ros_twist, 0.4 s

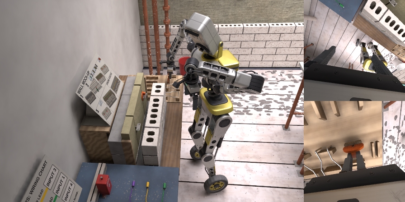R 154 -535 60, 4 -1 -100, -33 -94 0, 13. L 278 337 559, 0 0 -100, 0 -100 0, 110. Base. Camera 630 1298 1470, -12 -74 -66, -97 22 -8

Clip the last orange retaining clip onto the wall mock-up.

right_twist: {linear: {x: -0.002, y: 0.002, z: 0.064}, angular: {x: 0.00, y: 0.00, z: 0.00}}
right_gripper: {position: 0.000}
left_twist: {linear: {x: 0.000, y: 0.000, z: 0.000}, angular: {x: 0.00, y: 0.00, z: 0.00}}
left_gripper: {position: 0.110}
cmd_vel: {linear: {x: 0.000, y: 0.000}, angular: {z: 0.000}}
